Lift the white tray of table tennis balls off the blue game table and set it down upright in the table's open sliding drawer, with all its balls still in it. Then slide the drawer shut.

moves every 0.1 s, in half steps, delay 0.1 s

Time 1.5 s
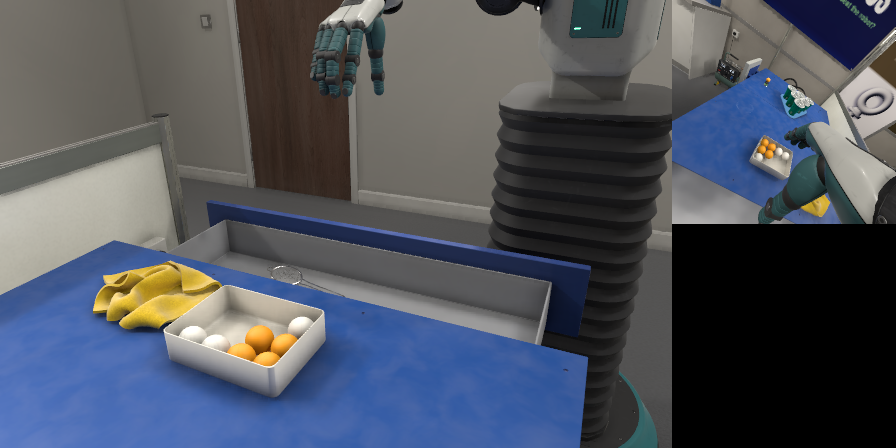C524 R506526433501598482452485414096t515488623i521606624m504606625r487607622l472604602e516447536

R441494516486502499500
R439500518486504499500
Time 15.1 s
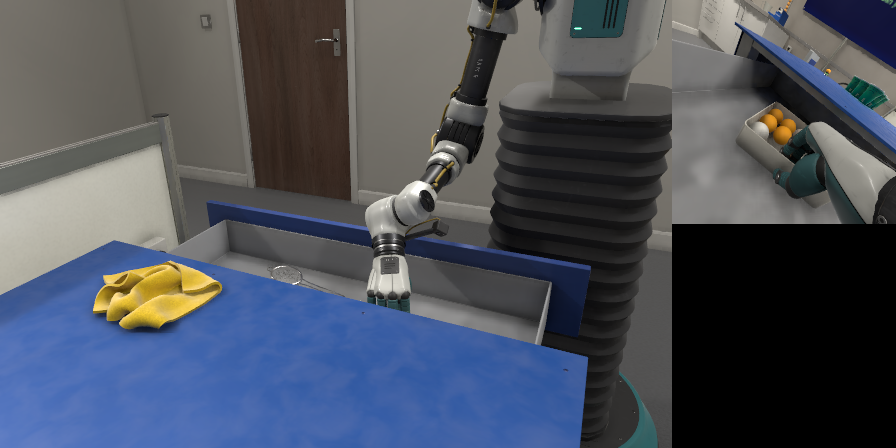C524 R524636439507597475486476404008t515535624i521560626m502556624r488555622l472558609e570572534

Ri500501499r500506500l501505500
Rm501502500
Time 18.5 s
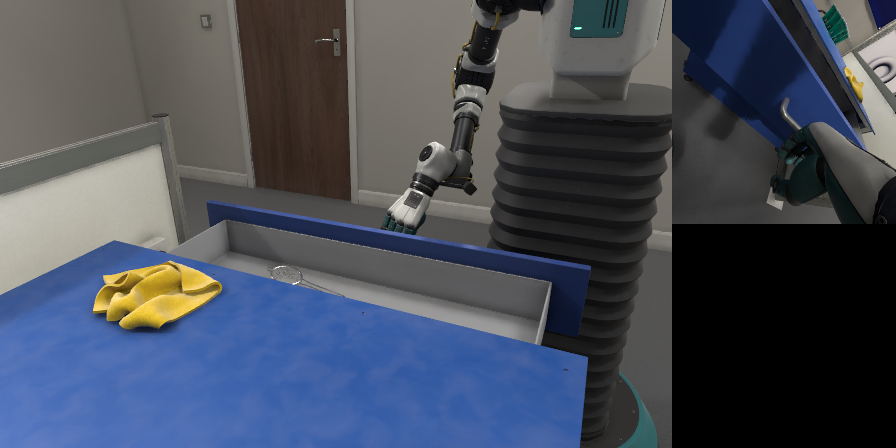C524 R534634517480597513446500416025t515527624i521567625m504567625r488567622l473569609e591545589

R479498459
R472500446t500500501
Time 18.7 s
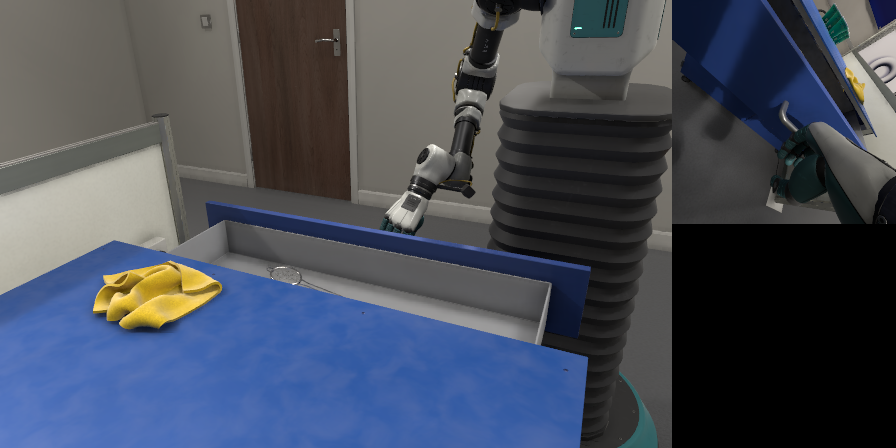C524 R533634515479597513446500416024t515527624i521567625m504564625r488567622l473569609e591547588

R461502433
R454502419m500504501
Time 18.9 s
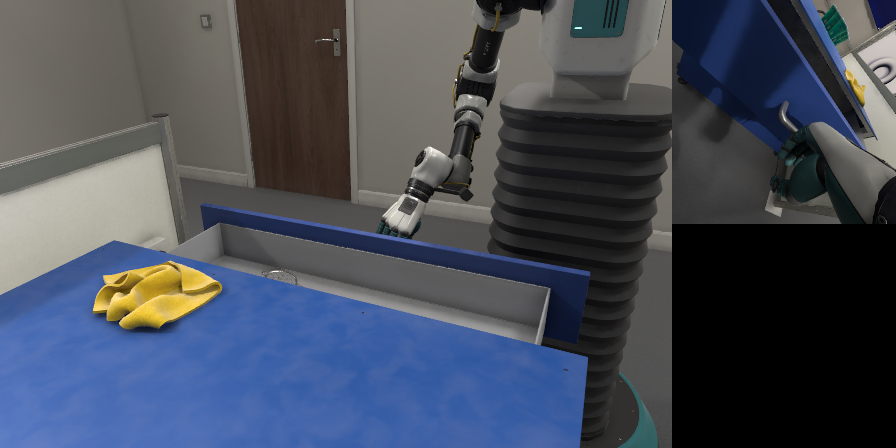C524 R529634507479597512446499416024t515527625i521567625m504564625r488567622l473569609e590553582

R452500413
R454498413m500505501
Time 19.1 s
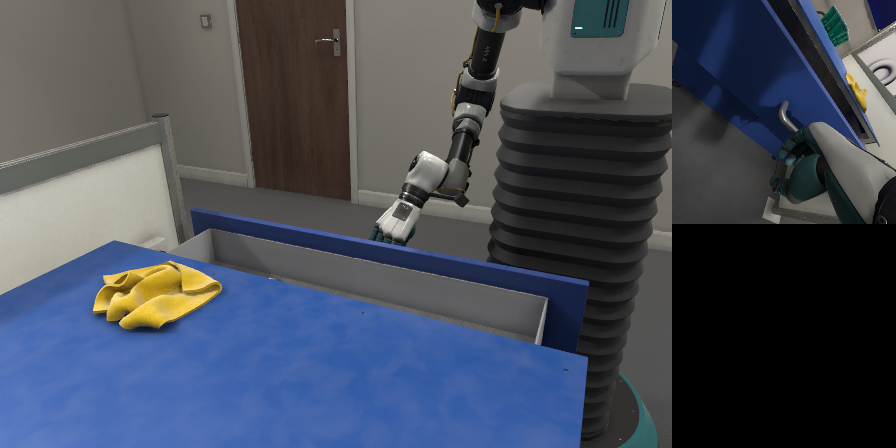C524 R526634501479597512446499416024t515527625i521567625m504565625r488567622l473569609e589556579

R456498417
R458498417
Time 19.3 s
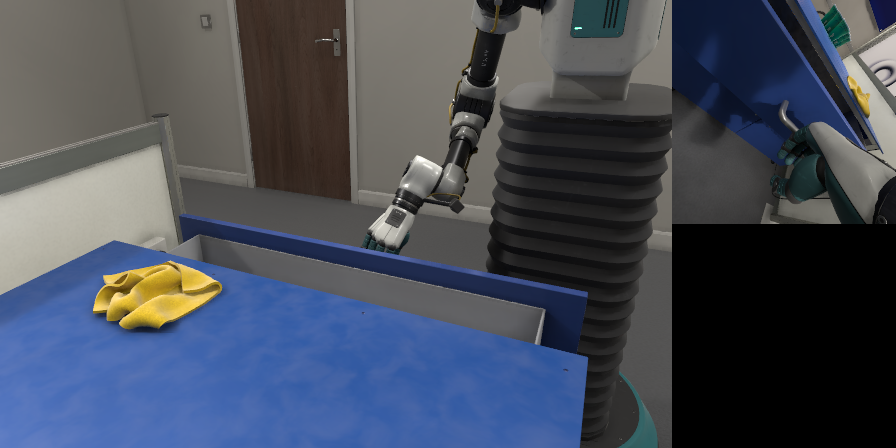C524 R520634491479597512446499416025t515527625i521567625m504566625r488567622l473569609e585563567

R456496417502500500500
R456496413
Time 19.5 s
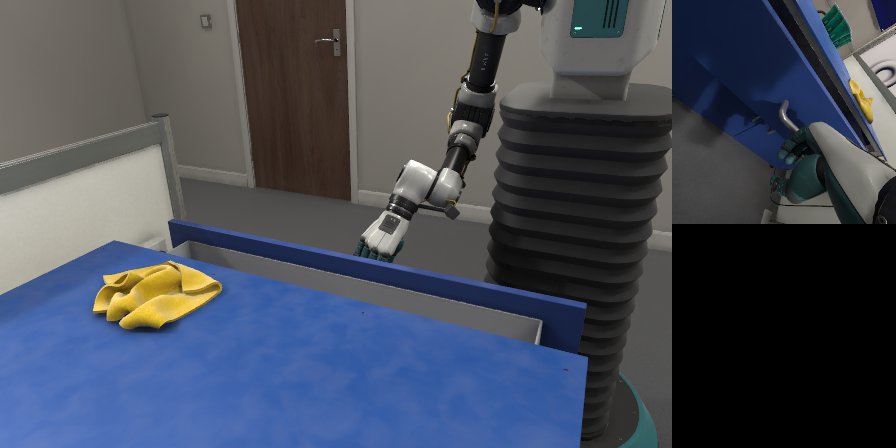C524 R517634485479597513446499416025t515527625i521567625m504567625r488567622l473569609e584565564

R456496411
R456498411
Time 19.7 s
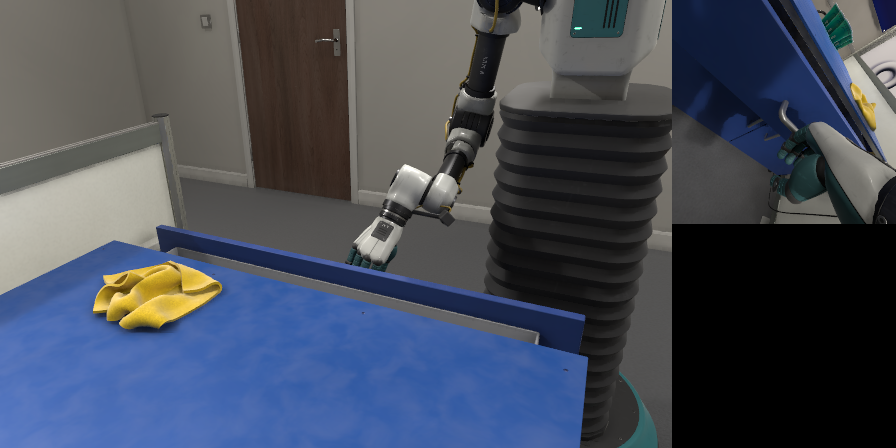C524 R512634476479597513446499416025t515527625i521567625m504567625r488567622l473569609e581569555

R458498411m501504501
R460500417
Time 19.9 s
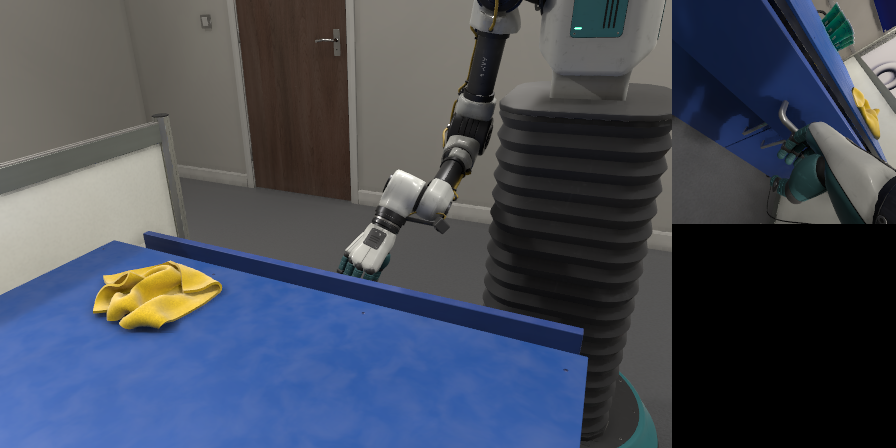C524 R508634468479597513446499416025t515527625i521567625m504567625r488567622l473569609e578572546

R467500426
R474500446
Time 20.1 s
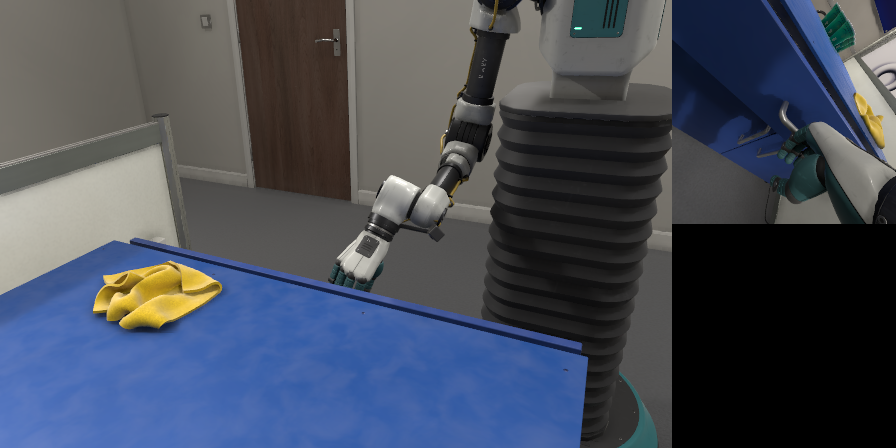C524 R504634460479597513446499416025t515527625i521567625m504568626r488567622l473569609e575573537

R486500465m501502500
R493500482m500501500
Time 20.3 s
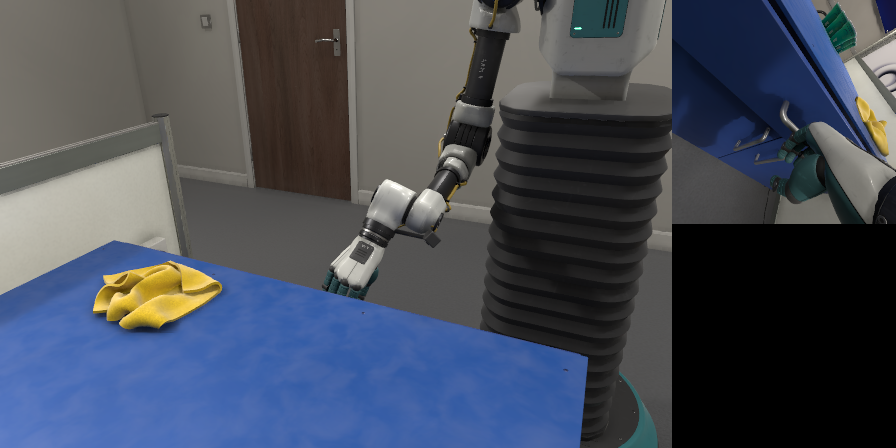C524 R501634455479597513446499416026t515527625i521567625m504569626r488567622l473569609e573573531

R497500492
Rm500500499
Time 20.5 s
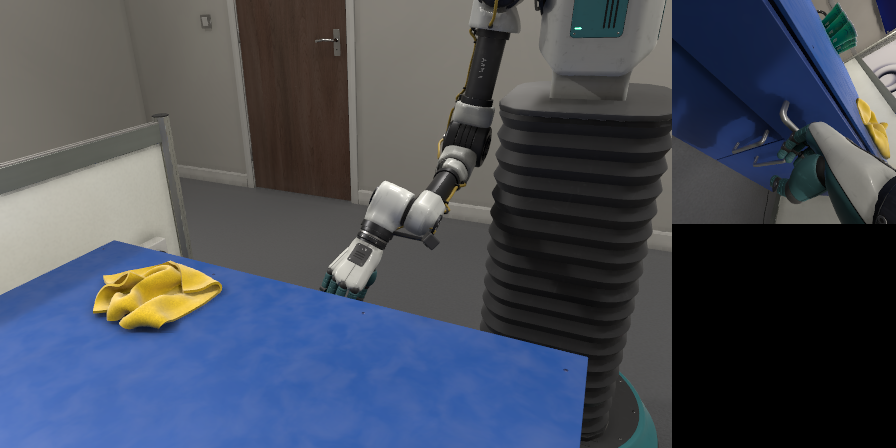C524 R501634453479597513446499416026t515527625i521567625m504569626r488567622l473569609e572573529

hold
Rm501500500
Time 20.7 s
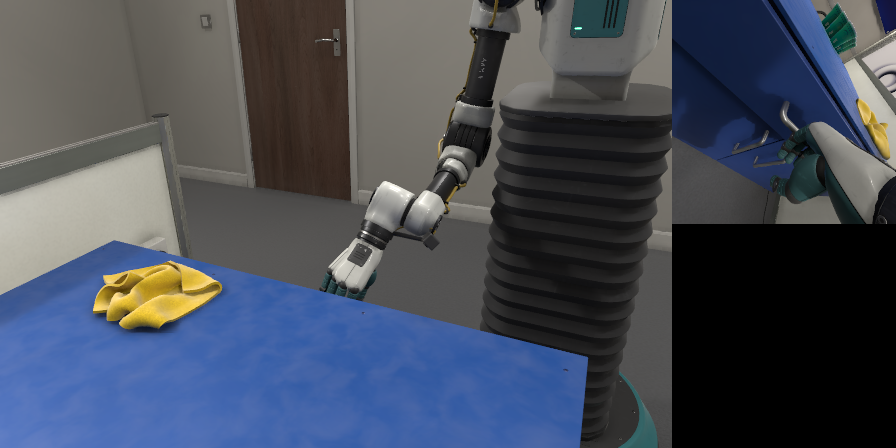C524 R501634453479597513446499416025t515527625i521567625m504567625r488567622l473569609e572573529

Rm500501501
R500500498
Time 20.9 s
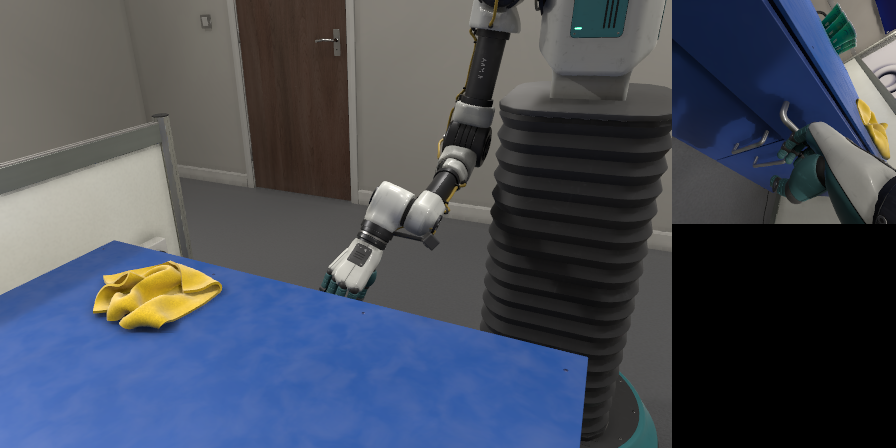C524 R501634453479597512446499416025t515527625i521567625m504567625r488567622l473569609e572573529

R498500494
R495500490
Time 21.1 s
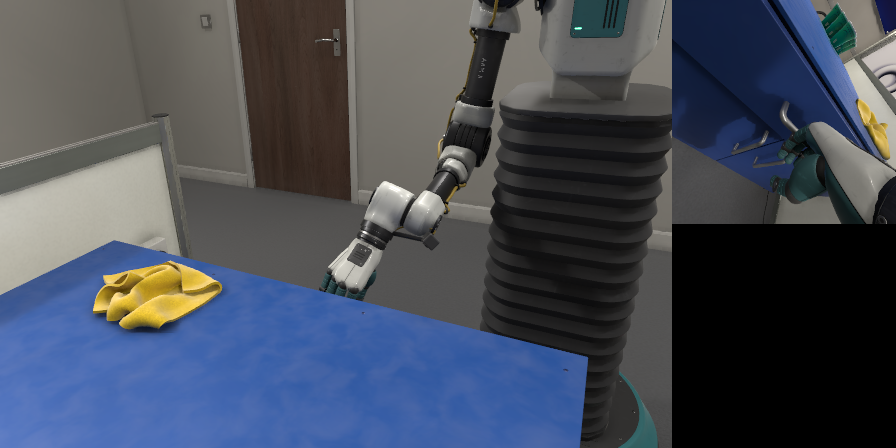C524 R501634453479597512446499416025t515527625i521567625m504567626r488567622l473569609e572573528

R493500488
R493498488m500502500
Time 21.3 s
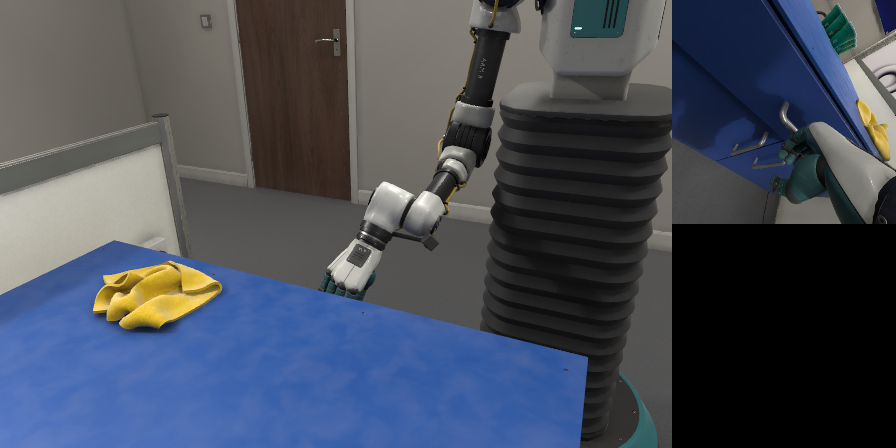C524 R500634452479597512446499416025t515527625i521567625m504566625r488567622l473569609e572573528

R493498488
R493498488m500502500
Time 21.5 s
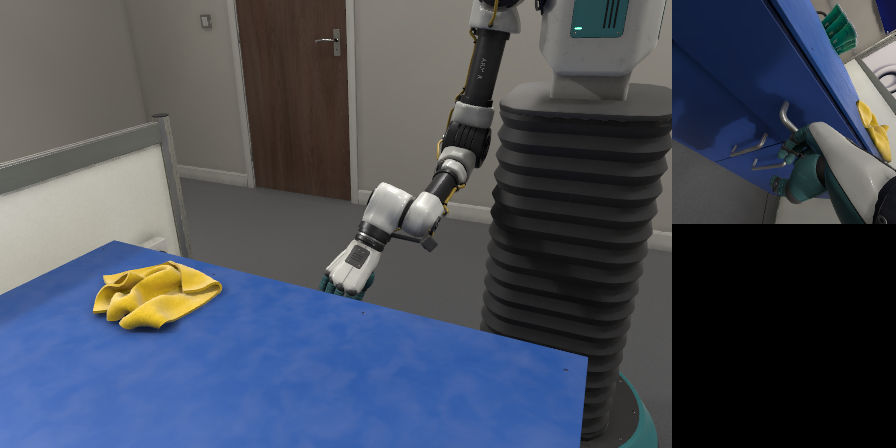C524 R499634451479597512446499416025t515527625i521567625m504567625r488567622l473569609e571573526

R493498490
R502498500500500500500m500502500
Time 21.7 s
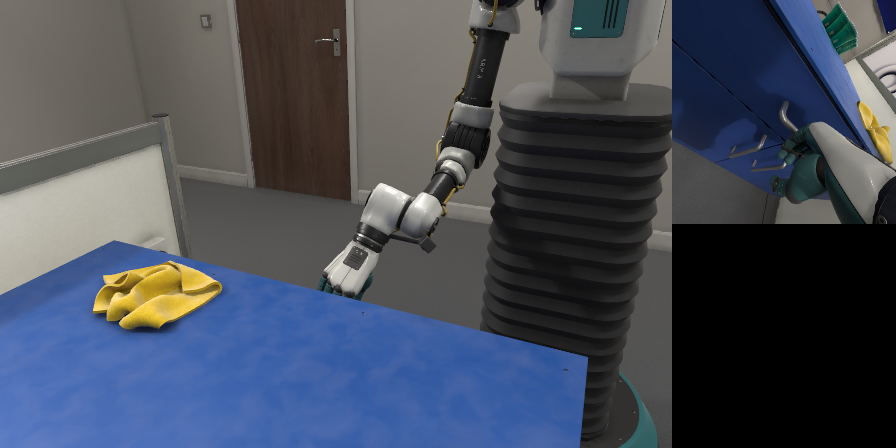C524 R499634450479597513446499416024t515527625i521567625m504566625r488567622l473569609e571573525

R500498502
hold
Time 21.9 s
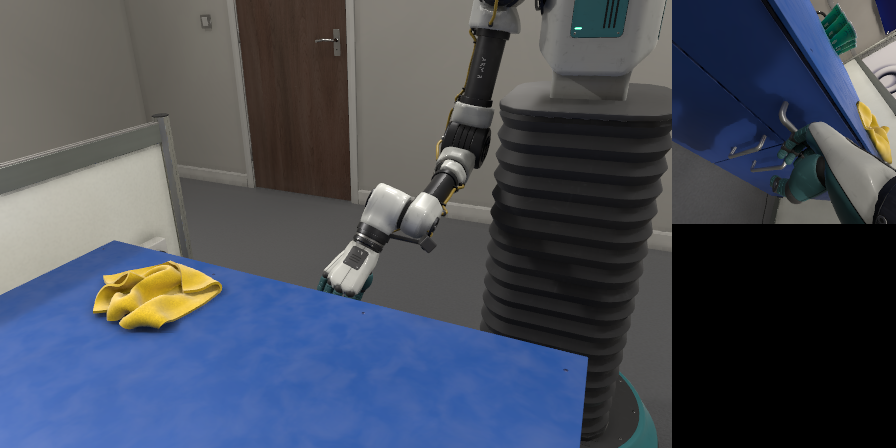C524 R499634450479597512446499416025t515527625i521567625m504567625r488567622l473569609e571573525

R500498500502500500500
hold
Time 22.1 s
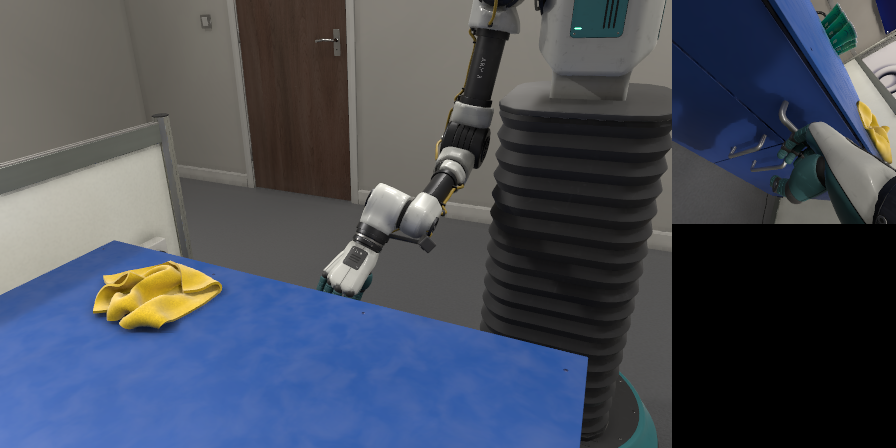C524 R499634450479597512446499416025t515527625i521567625m504567625r488567622l473569609e571573525

hold
R505498512
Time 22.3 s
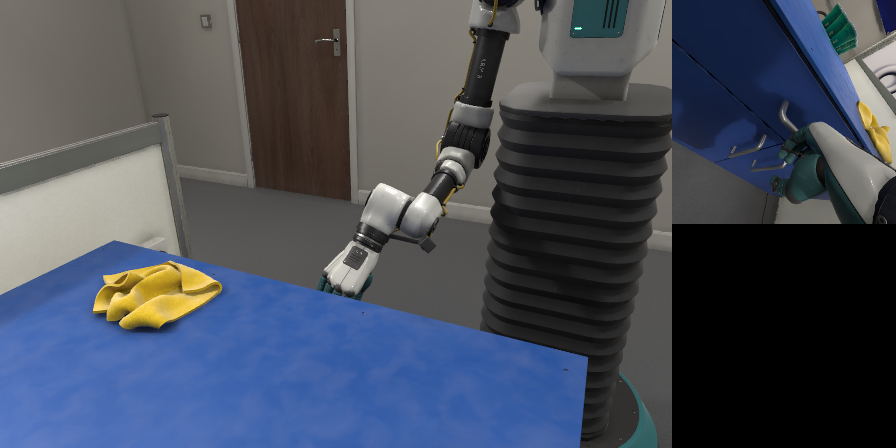C524 R499634450479597513446499416025t515527625i521567625m504567625r488567622l473569609e571573525

R509496519
R509496517m500499500
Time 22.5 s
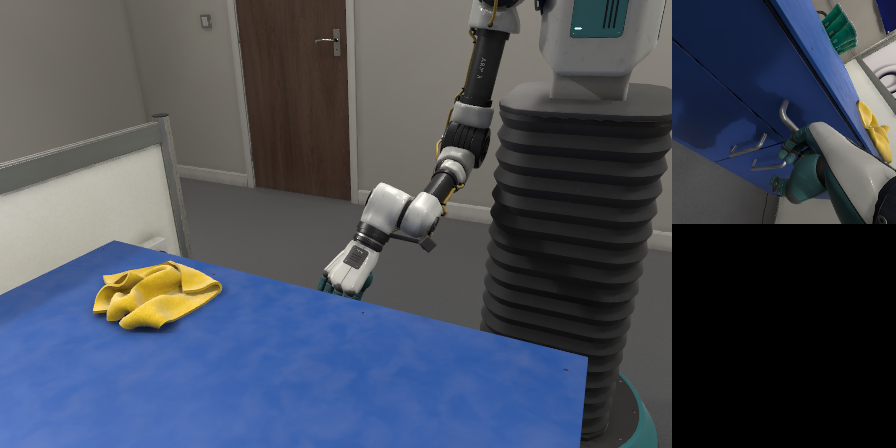C524 R499634452479597513446499416025t515527625i521567625m504568625r488567622l473569609e571573526

R506494506
hold
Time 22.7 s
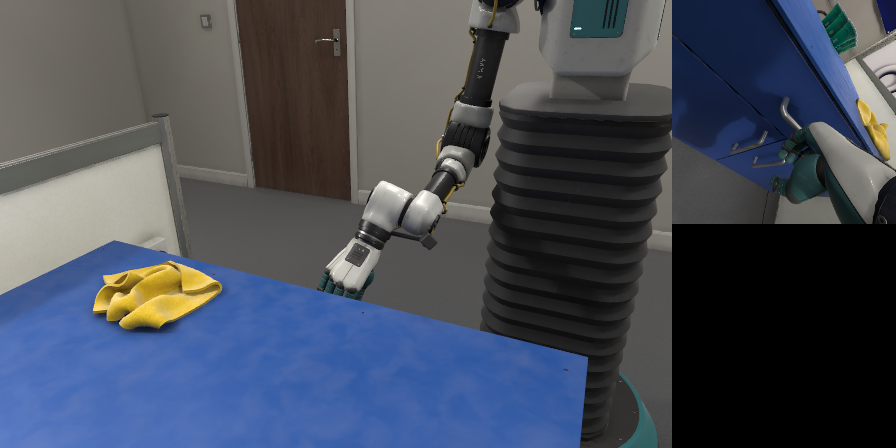C524 R500634453479597513446499416025t515527625i521567625m504567625r488567622l473569609e572573528

hold
hold
R506492506t500489500i500512500m500512500r500511500l500511500
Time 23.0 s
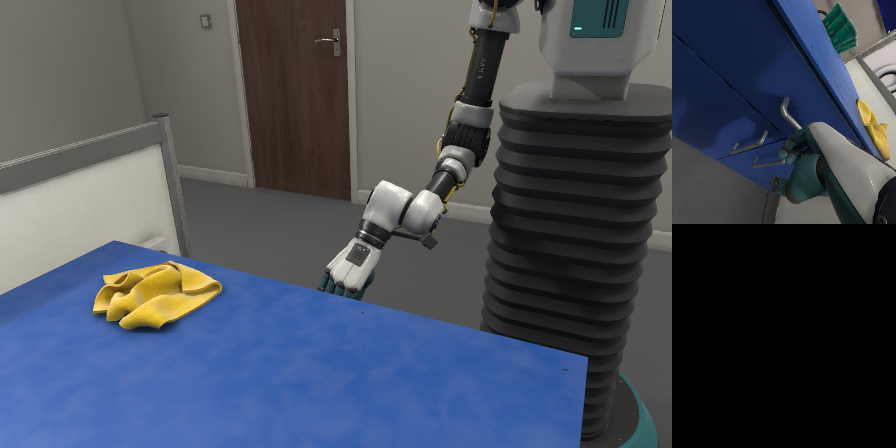C524 R500634453479597513446500416025t515527625i521567625m504567625r488567622l473569609e572573528

R511484515t500477500i500523500m500518501r500520500l500520500
R518470535t500467499i500532500m500533500r500531500l500526496
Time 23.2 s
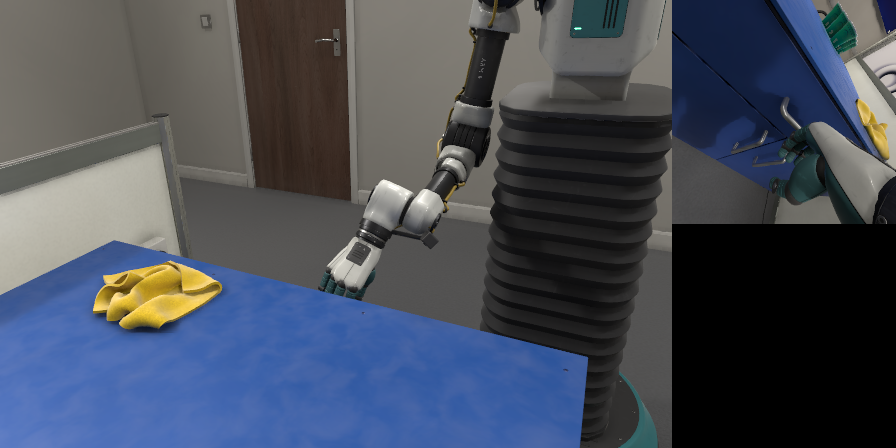C524 R501633454479597513446500416037t515521625i521574626m504574625r487574622l472576610e572573529

R524458550t500471498i500527499m500528500r500528500l500520494
R528452556m500519499r500518499l500514494
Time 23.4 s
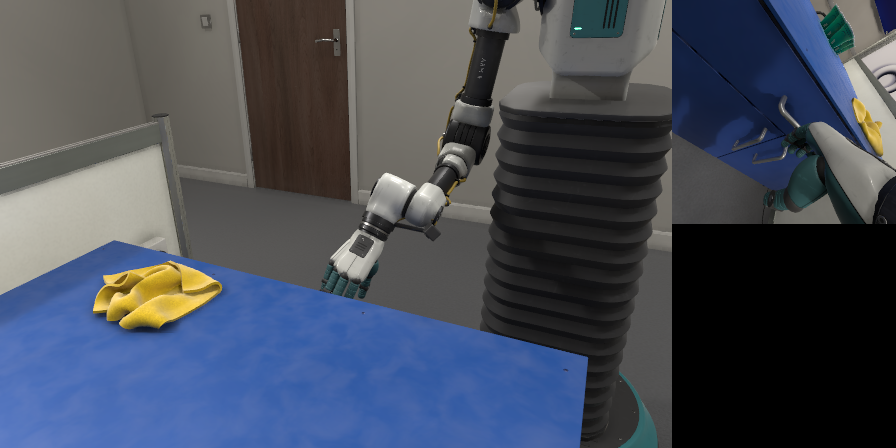C524 R502630458479597513446500416081t515499625i521596626m504594626r487594623l472593607e573573533

R530454550r500508499l500508496
R525464536
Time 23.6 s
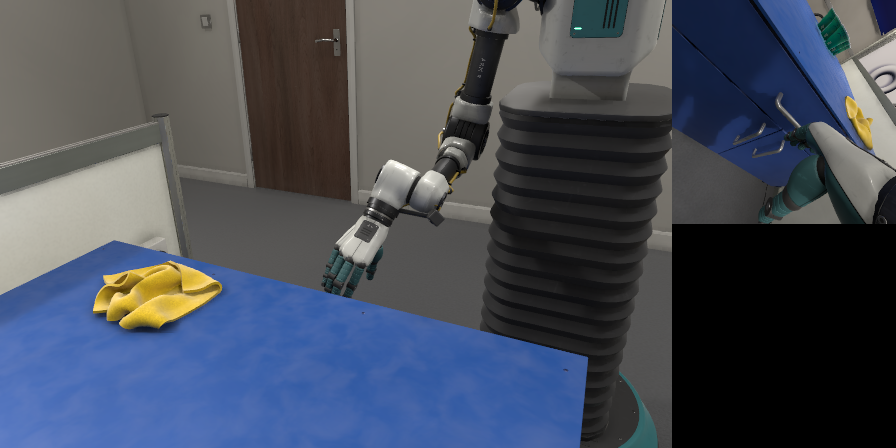C524 R505625463479597513446499416096t515488623i521604625m504605626r487605622l472602604e574572540

R516476525
hold
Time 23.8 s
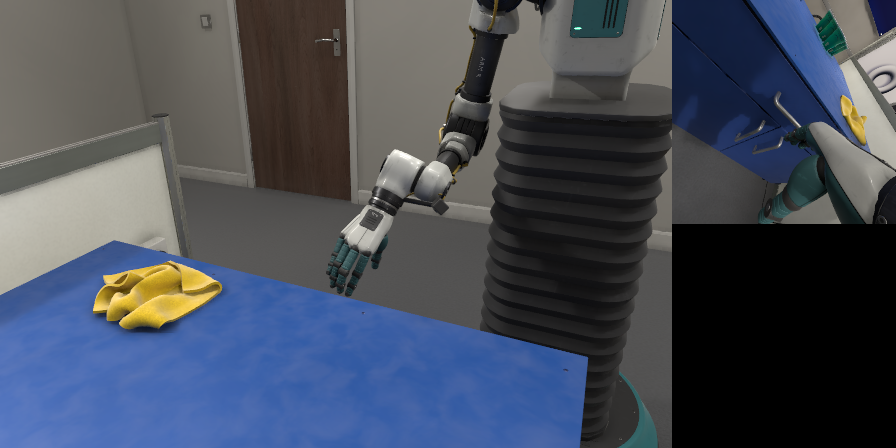C524 R508622467479597513446499416096t515488623i521604625m504606625r487607622l472604602e576571546

R504496502
hold
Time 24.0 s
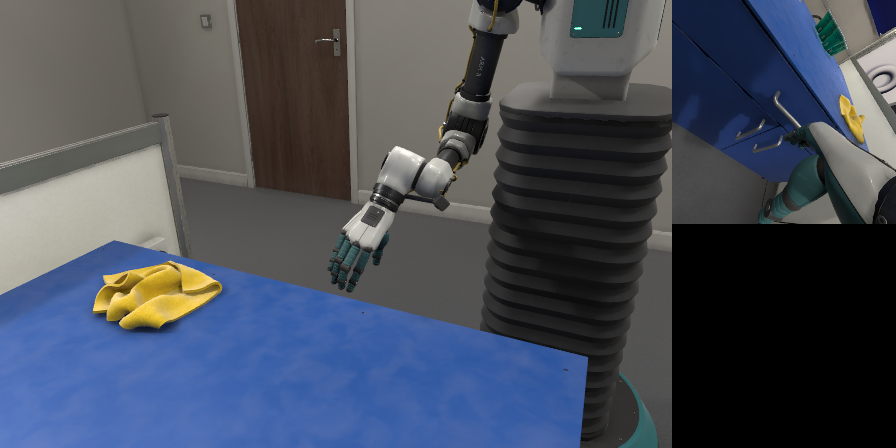C524 R508622468479597513446499416096t515488623i521604625m504606625r487607622l472604602e576571548

hold
hold
